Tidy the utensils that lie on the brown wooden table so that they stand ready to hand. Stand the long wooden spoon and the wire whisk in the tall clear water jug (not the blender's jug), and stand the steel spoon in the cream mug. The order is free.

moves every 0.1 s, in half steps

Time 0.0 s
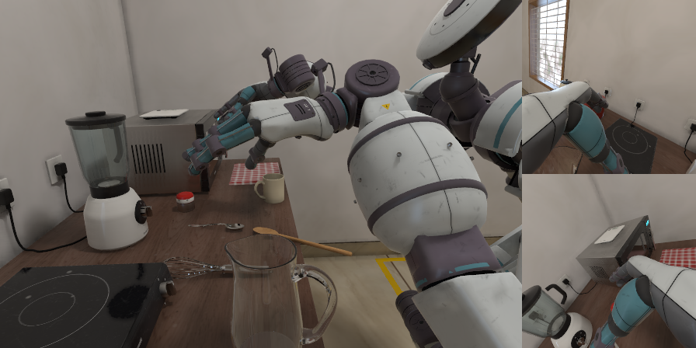C518 R473530497423555468468509594119t521487652i530630654m506630655e563529589 L486532377429564528556529577119t521513652i530370654m506370654e564578297

hold
Ri499500500m500498500
Ri497500500m500476498
Ri494500500m501446482
Ri493500499m502434454
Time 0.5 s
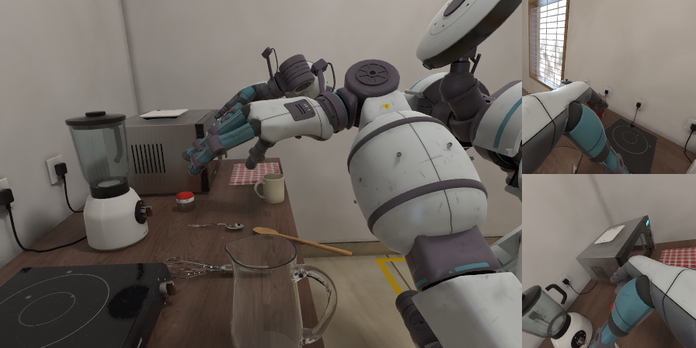C518 R473530497423555468468509594101t521486652i525629653m506587644e563529589 L486532377429564528556529577119t521513652i530370654m506370654e564578297

Rm502453449
Rm502481464
Rm501495486
Rm500498492
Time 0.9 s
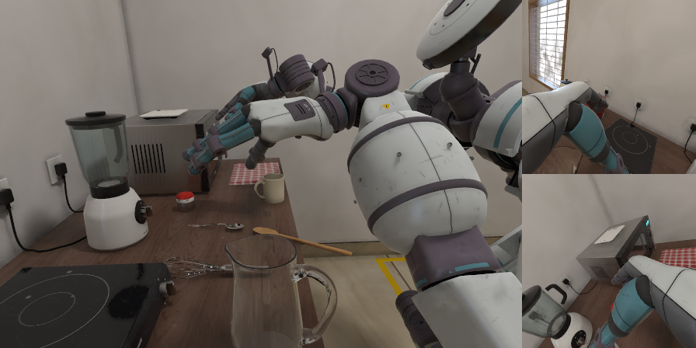C518 R473530497423555468468509594083t521486652i522626654m508554598e563529589 L486532377429564528556529577119t521513652i530370654m506370654e564578297

Ri499499500m500500494
R497504499t500503501i499496500
R495510496t500507501i500494500
R494512495t500510501i500494499
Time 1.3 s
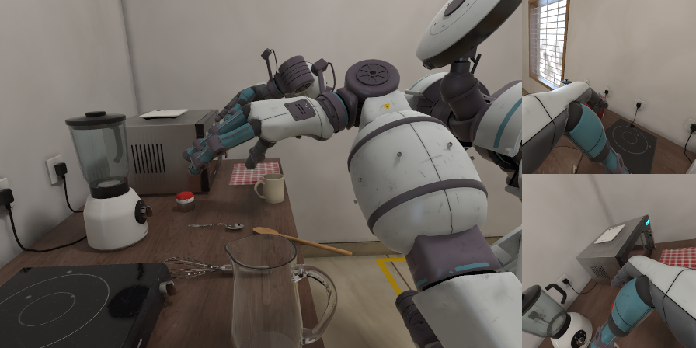C518 R472531497423555468468509594074t522492653i521618656m508555593e563530589 L486532377429564528556529577119t521513652i530370654m506370654e564578296

Rt500511501i500493499
Rt500510500i500492499
Rt500510500i500491500
Rt500511500i500490496
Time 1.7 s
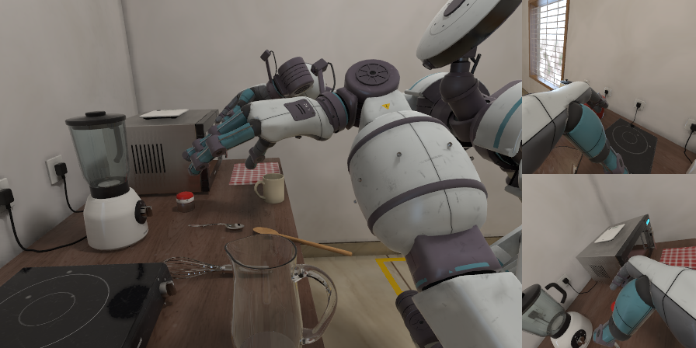C518 R472532496423555468468509594055t522505653i521607654m508555593e562530588 L486532377429564528556529577119t521513652i530370654m506370654e564578297

Rt500509498i501490490
Rt500510492i502490485
R497502499497500499500t502510486i503491485
R494506499494502499500t502510482i502492491
